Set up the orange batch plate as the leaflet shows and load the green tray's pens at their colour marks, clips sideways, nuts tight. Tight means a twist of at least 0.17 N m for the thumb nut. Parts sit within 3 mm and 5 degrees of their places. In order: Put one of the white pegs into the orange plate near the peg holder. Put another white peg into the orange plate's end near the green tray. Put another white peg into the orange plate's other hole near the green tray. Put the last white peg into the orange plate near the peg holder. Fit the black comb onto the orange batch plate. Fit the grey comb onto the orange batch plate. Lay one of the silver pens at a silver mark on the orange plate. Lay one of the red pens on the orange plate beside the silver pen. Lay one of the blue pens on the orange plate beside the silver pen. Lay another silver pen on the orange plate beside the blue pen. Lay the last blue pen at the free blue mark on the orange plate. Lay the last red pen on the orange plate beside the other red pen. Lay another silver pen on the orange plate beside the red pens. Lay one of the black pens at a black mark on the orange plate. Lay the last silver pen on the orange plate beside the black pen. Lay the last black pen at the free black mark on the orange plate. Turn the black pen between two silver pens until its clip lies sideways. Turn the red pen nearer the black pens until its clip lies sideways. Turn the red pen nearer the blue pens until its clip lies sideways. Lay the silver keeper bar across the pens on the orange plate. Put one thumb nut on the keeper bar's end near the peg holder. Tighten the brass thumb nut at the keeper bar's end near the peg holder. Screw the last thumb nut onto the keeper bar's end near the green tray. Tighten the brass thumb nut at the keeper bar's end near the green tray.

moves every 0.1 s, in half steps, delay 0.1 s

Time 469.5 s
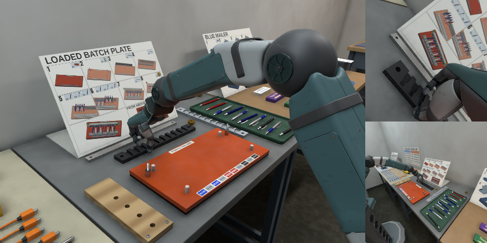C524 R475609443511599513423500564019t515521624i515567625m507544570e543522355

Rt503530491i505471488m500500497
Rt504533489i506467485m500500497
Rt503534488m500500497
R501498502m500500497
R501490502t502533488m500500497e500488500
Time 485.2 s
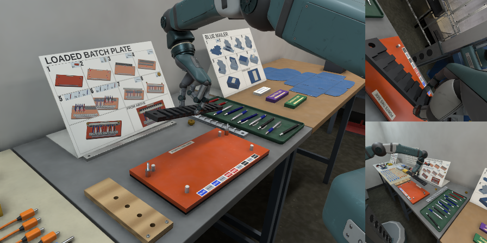C524 R509577436479596481576504435021t515524624i515574625m506545562e537507385

R508570493
R504560495500500500500
R503542498
R502520499
hold
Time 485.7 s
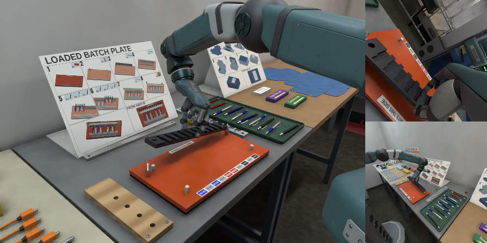C524 R510592435482596481574501433021t515524624i515574625m506545562e536513386

Rt502535487
hold
hold
R502500503499502498500
R503502505501504497500
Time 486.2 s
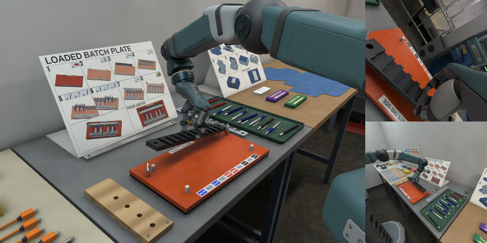C524 R510592435482596481574501433021t513524624i515574625m506545562e536514386

R504504502
R503506501
R500506500
R500508500
hold
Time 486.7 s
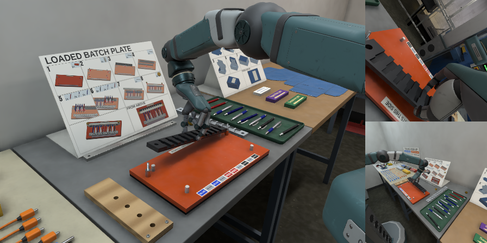C524 R511594436482597482573500431021t513524624i515574625m506545562e537516387

hold
hold
R498506497501504497500
R496514493501506495500t505535486
R497514495501504495500
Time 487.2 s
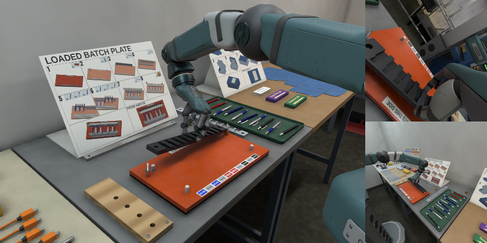C524 R511595435483597482572500430021t513524624i515574625m506545562e536517387

R500510500
R501508502
R499508503500500500500
R498506501
R499506498
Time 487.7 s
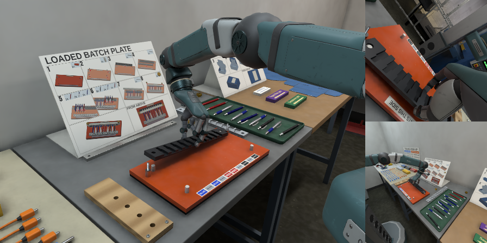C524 R510598435485597483571499429021t514524624i515574625m506545562e536521387

hold
hold
hold
R502504499498498501500
R503508501
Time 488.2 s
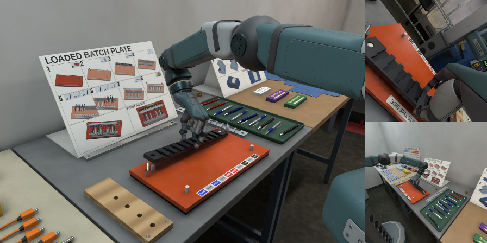C524 R510599435485597483571499429021t514524624i515574625m506545562e536522387

R501510502
R500508500
R499508498
R499508498
hold
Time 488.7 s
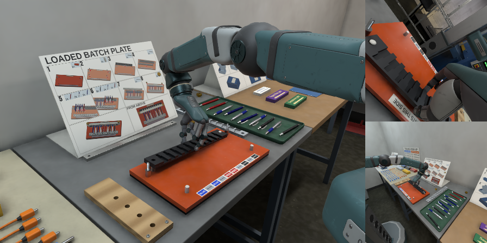C524 R510602435485597482571498430021t514524624i515574625m506545562e536525387

hold
hold
hold
R500506500t505535486
R500512500
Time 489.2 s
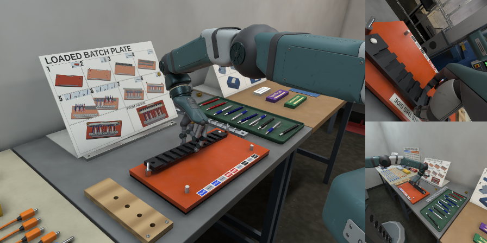C524 R510603435485597482571498430021t514524624i515574625m506545562e536525387

hold
hold
hold
R500502500t504527491i504473492
Rt501510498i501490498
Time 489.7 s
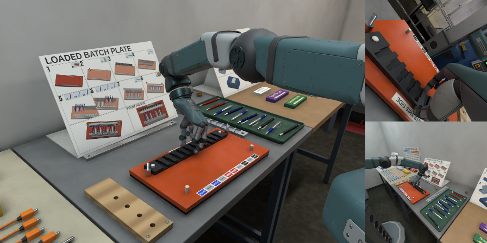C524 R510604435485597482571498430021t514524624i515574625m506545562e536527387

Rt500499500i500501500
Rt500497500i500503500
Rt500495500i500504500
Rt501489500i500507500m500499505
Rt501489500i500505500m500498507
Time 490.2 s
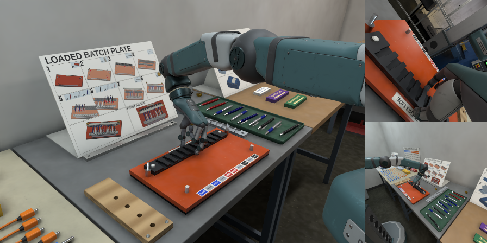C524 R510604435484597482571499430027t514520624i515578625m506545563e536527387

Rt502490500i500500501m500499508
R500496500t501501501i500495501m500500508
R500474500t501506501i500495500m500500505
R501450502499498503500i500495499
R506442515506490515500t500501500
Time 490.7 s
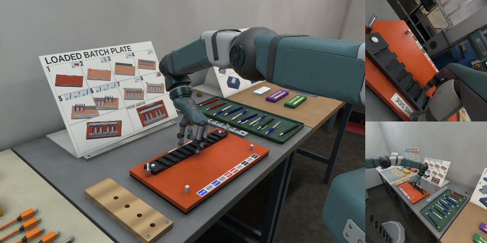C524 R510600435484597482571499430030t515515625i515577626m506543574e536521387

R512452530513482527500t500507499i501491499m500500499
R517472541520476535500t500500499i500500501m500501500
R519490549526470538500t500509499i500493499m500500499
R521498553530466536500t500499500i500503500m500500501
R522500552530464533500i500503500
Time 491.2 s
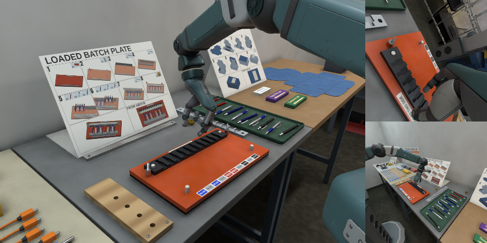C524 R513592446460591492581530449020t515522624i515570625m506544573e544499386

R522502552533462530500
R521502553535462526500
R521500553537460520500
R523500553539460517500
R526500554541460511500
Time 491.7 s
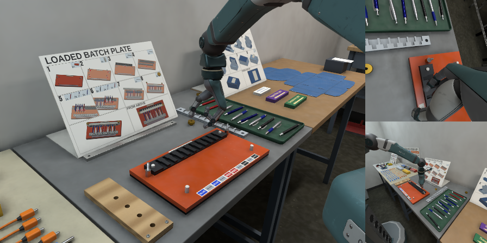C524 R518592461441581500580559494025t515519624i515575625m506543574e552488385

R528500553542460509500
R528500553543460503500
R530500552544462500500
R531500551544464496500
R530500549543464491500
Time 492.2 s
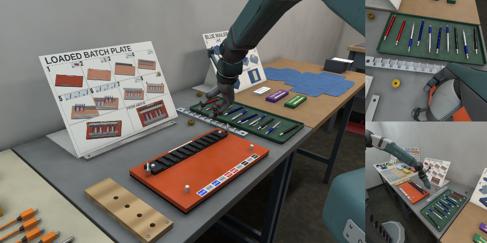C524 R526592475436577507570554546025t515519624i515575625m506543574e558485386

R531502551546464488500
R533502550546466483500
R534500547545470481500
R535502549544472480500
R533510555535480480500
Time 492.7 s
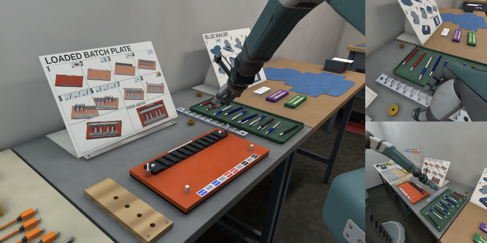C524 R535592490445581522553513584025t515519624i515575625m506543574e563489388

R535518561524490486500
R531522554514498492500
R523518540
R513510523
R504504507501502502500
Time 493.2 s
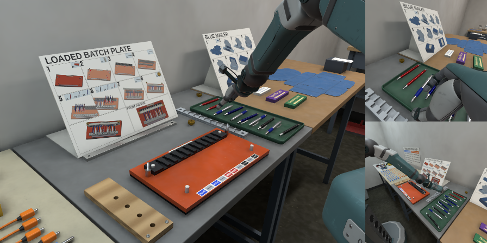C524 R542596502450582529549500587025t515519624i515575625m506543574e565500393

hold
R502500499
hold
hold
B504500498
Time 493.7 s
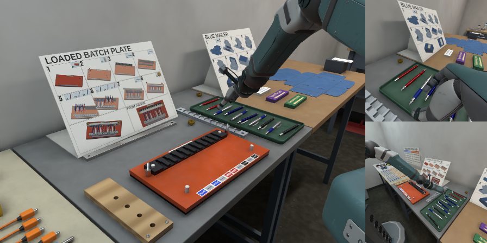C524 R542596503450581529550500587025t515519624i515575625m506543574e566500393

B516500493
B532500487
B544499482
B550499478
R503500501 B549499479
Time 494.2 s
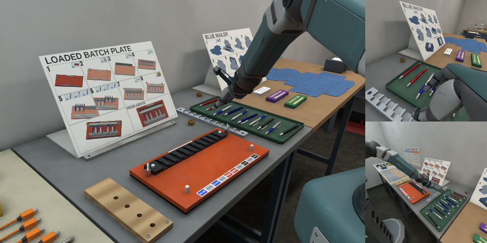C524 R534596497452581532555500583025t515519624i515575625m506543574e553500387

R501500502 B541499483
R500500500 B527500489
hold
hold
R505504501 B500500500
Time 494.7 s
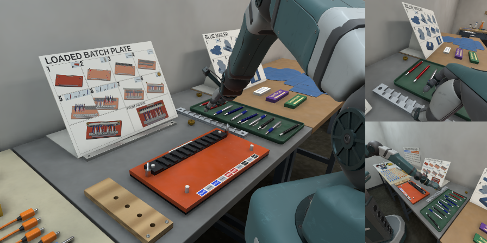C524 R531596495452581534558500582025t515519624i515575625m506543574e544500384

R500520500
R497536499
R503548498
R506550499
R499542498
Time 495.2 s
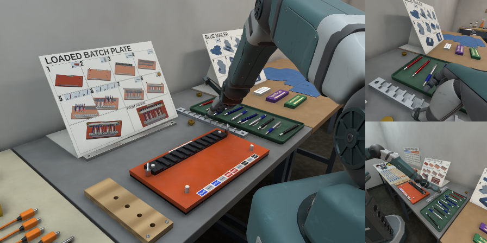C524 R531606495453581534558500582025t515519624i515575625m506543574e544508385

R496530498
hold
R501508497i499502500
R502506499498502501500
Rt500505500i499497500
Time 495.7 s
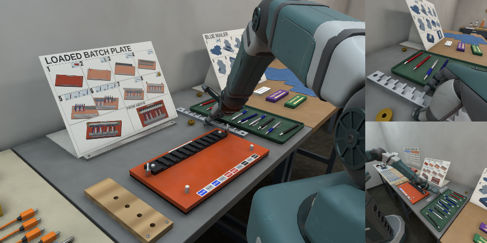C524 R530609495452581534558499582024t515519624i516573625m506543574e544511386

hold
Ri499500500
R499504498t500503500i499503500
Rt500503500
hold
Rt499504500
Rt501511498i501489498m500500499
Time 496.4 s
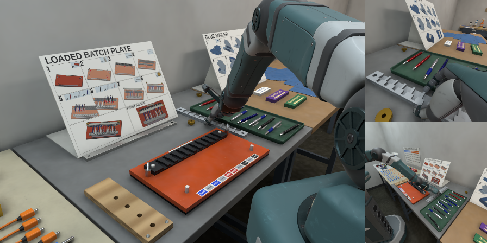C524 R531610495452581534558500582017t515525624i516572625m506543574e544511386

Rt502524492i502475493m500500497
Rt504534486i505465486
Rm500500497
Rt503535485i506466486m500500497
Rm500500497
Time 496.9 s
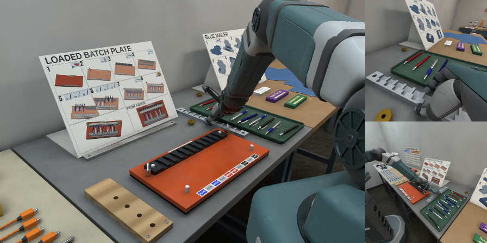C524 R531610495452581534558500582013t515528624i515569625m506544570e544511386

Rm500500497
hold
R497500499m500500497
R497496499
R496488500t504534485m500500497
R497482499t504528489i503471489m500500497
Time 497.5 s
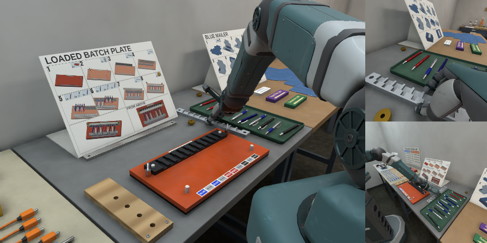C524 R531609495452581534558500581013t514528624i517569625m506544565e544510386

R498474501t504520493i501478493
R500466500t504515496i500484496m500501498
R500460500t505517495i501482495
R500456500t504522493i503479494m500501500
R505452493t503525491i504475492
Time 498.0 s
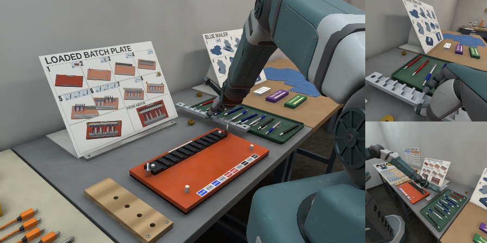C524 R531600495452581534558500581015t516528624i515570625m506545562e544503384

R513448479t503528490i504472490
R523444459500502500500t503531488i504468488
R531442441500504500500t504535485i505465485
R532446422500504500500
R528460408498504501500i501466485
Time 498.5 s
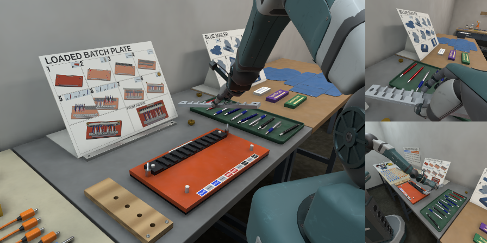C524 R537585482454581536560499580014t513528624i517569625m506545563e547482376

R517470401t508535485
R507476399
R477482412498496501500
R436492435498488501500
R407498454500482500500
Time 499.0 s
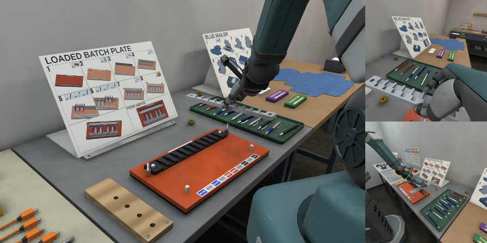C524 R537579460453581535560500580014t515528624i516569625m506545563e546467365

R398500459500480500500
R398500454498480501500
R400500449498480501500
R400500446500480500500
R404498444500480500500
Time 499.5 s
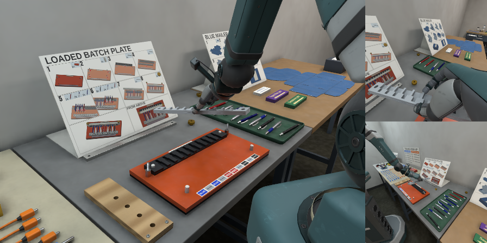C524 R511580447448581526545500589014t516528624i516569625m506545563e535463361

R406498441498480501500
R410500434498480501500
R412500430500480500500
R416500428500478500500
R418500425500478500500
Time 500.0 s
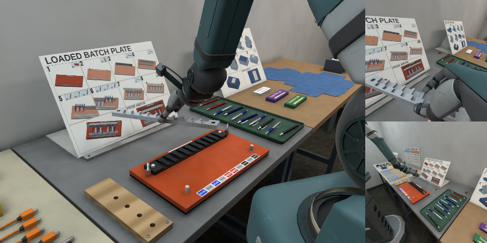C524 R485580427444582515525500597014t516528624i516569625m506545563e526460354

R421498421499480503500
R426500418498480501500
R429500416500478500500
R432498412500478500500
R436498408498478501500
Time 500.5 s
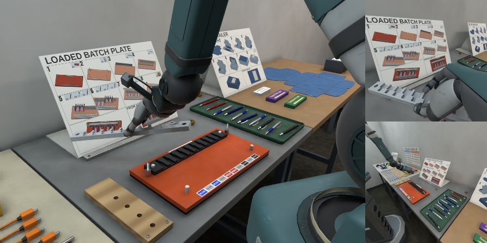C524 R468580408442582505508500600014t516528624i516569625m506545563e517458346

R441500405498478501500
R445500403501476502500
R450500404500478500500
R459498408498480501500
R469498421498482501500
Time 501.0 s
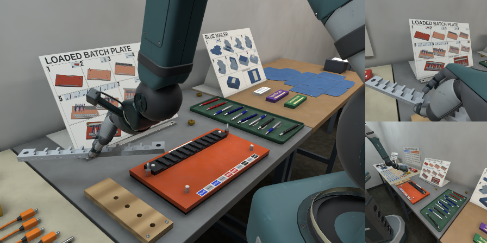C524 R455580382443582493487500599014t516528624i516569625m506545563e511455337

R476500438500486500500
R483500459500490500500
R491500480
hold
R498500497498500501500
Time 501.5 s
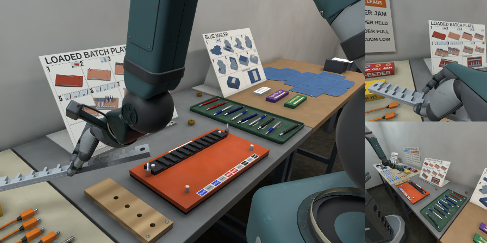C524 R451580371443581487478500598014t516528624i516569625m506545563e509455334

R499500498
hold
B498500503
B491500512
B481500525
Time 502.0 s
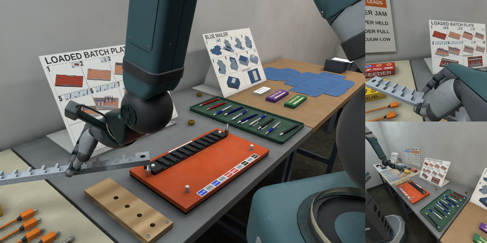C524 R451580370443581487478500597014t516528624i516569625m506545563e510455333

B471499539
R503496498 B462498551
R501498497 B455498560
B450497566
B446496572
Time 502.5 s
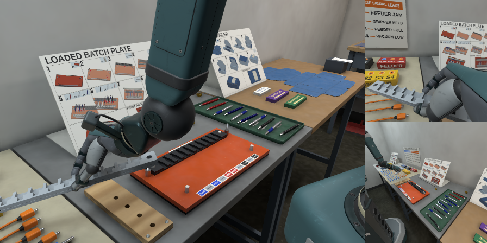C524 R459580357447581477461500592014t516528624i516569625m506545563e525455331

B443496574
B443496573
B445496572
B449497568
B454497560
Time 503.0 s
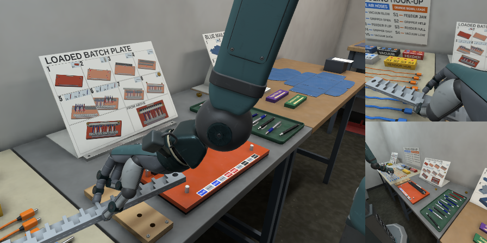C524 R476580340455581463437500577014t516528624i516569625m506545563e547455334

B461498552
B469498540
R497500499 B479499527
B489499514
R498500501 B494499504
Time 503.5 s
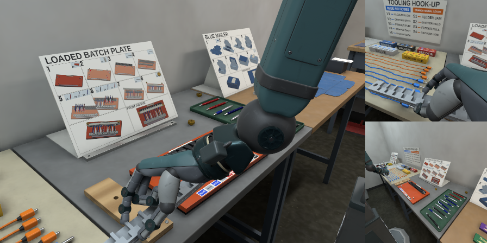C524 R487579333461581456425500567014t516528624i516569625m506545563e557455337

B490499499
B480499496
B469500493
B459500490
B450500489
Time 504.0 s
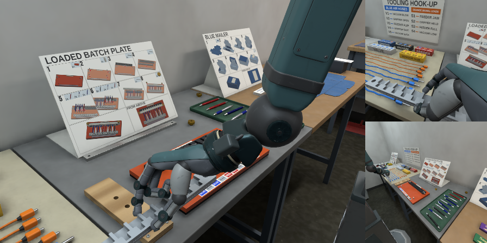C524 R493580343461581457426500567014t516528624i516569625m506545563e564454349

B443500488
B438501487
B435501486
B434501487
B434501488
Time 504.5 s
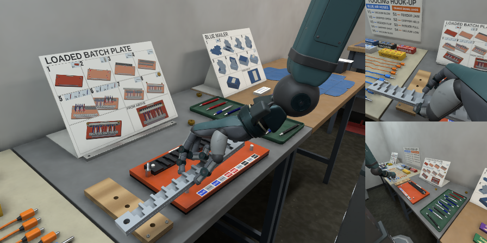C524 R512580374459581458429500570014t516528624i516569625m506545563e584454378

B436501488
B440501489
B446501491
B453500492
B462500494
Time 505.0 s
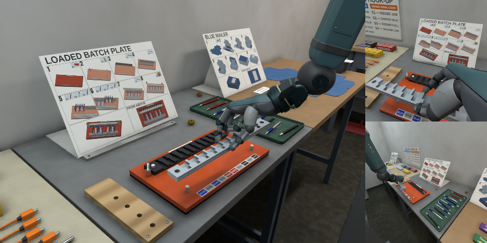C524 R533580404458581460432500573014t516528624i516569625m506545563e604454404

B472500495
B483500496
Rt504535485
hold
hold
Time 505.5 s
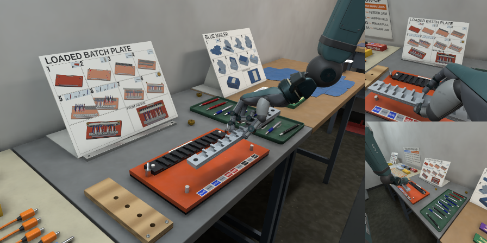C524 R539580414457581461433500574014t516528624i516569625m506545563e609454411

hold
hold
hold
hold
hold
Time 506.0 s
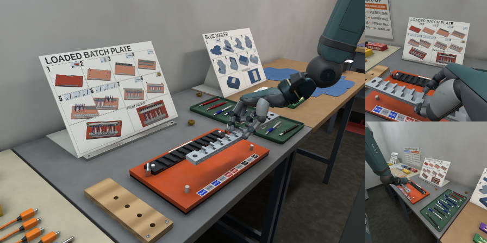C524 R539580414457581461433500574014t516528624i516569625m506545563e609454411

hold
R491508500504496495500
R481518504507492489500
R475524505509490488500
R474522503509488488500
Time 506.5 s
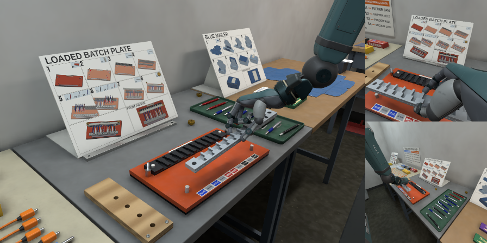C524 R537582414463585462430501571014t516528624i516569625m506545563e606456411

R479520503509490488500
R486514503507492492500
R492506502
hold
R500498500500500500500
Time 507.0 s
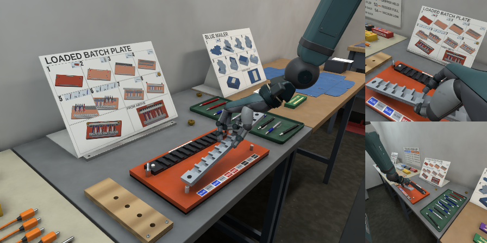C524 R533587415472589464425503566014t516528624i516569625m506545563e603459412

hold
hold
R493496492500498500500
R487494485500496500500
hold
